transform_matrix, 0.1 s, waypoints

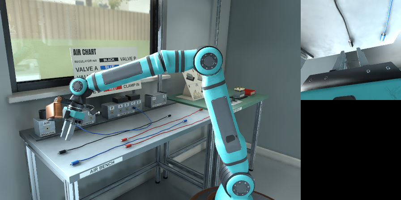R 616 556 74, 3 40 -92, -100 6 0, 36. Camera -278 1014 483, 64 -73 -25, -75 -66 1
matrix: -0.057 -0.998 0.028 0.616 -0.915 0.064 0.397 0.556 -0.398 -0.003 -0.917 0.074; gripper: 0.036

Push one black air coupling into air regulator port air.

matrix: -0.035 -0.999 0.014 0.614 -0.912 0.038 0.408 0.566 -0.408 0.002 -0.913 0.064
